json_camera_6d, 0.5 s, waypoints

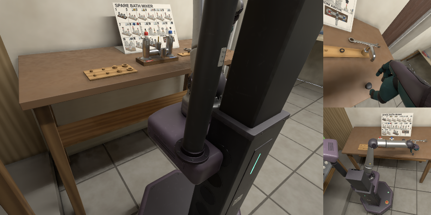R 335 -361 1039, -5 84 53, 14 -52 84, 27, tips 15 18 124, 15 76 125, 6 43 74, -10 40 66, -21 39 59. Base. Camera 1151, 5 -84 -53
{"arm": {"position": [0.335, -0.361, 1.039], "rotation": [-0.988, -0.118, 0.096, 0.145, -0.523, 0.840], "gripper": 0.027, "thumb": [0.015, 0.018, 0.124], "index": [0.015, 0.076, 0.125], "middle": [0.006, 0.043, 0.074], "ring": [-0.010, 0.040, 0.066], "little": [-0.021, 0.039, 0.059]}, "base": [0.000, 0.000, 0.000]}

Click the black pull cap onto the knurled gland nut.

{"arm": {"position": [0.342, -0.345, 1.051], "rotation": [-0.984, -0.133, 0.116, 0.169, -0.518, 0.839], "gripper": 0.027, "thumb": [0.015, 0.018, 0.124], "index": [0.015, 0.076, 0.125], "middle": [0.006, 0.044, 0.074], "ring": [-0.010, 0.040, 0.066], "little": [-0.021, 0.039, 0.059]}, "base": [0.000, 0.000, 0.000]}
